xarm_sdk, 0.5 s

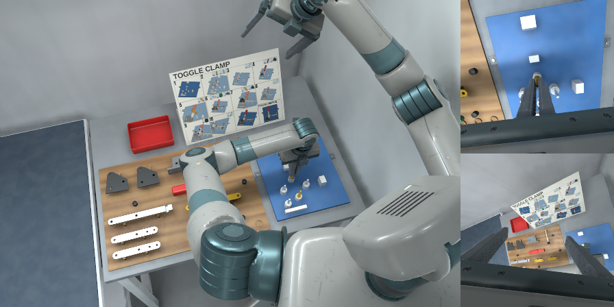R 683 221 557, 23 43 -87, -2 -89 -45, 128. L 561 82 73, 0 0 -100, 38 -93 0, 6. Camera -100 211 1292, 50 8 -86, 13 -99 -1
right.set_servo_cartesian([682.7, 220.8, 557.0, -152.9, -11.5, -7.3])
right.set_gripper_position(850)
left.set_servo_cartesian([561.3, 82.1, 72.7, 179.9, -0.1, 22.3])
left.set_gripper_position(43)

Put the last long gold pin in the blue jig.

left.set_servo_cartesian([561.2, 82.5, 62.8, 180.0, -0.1, 22.3])
left.set_gripper_position(3)
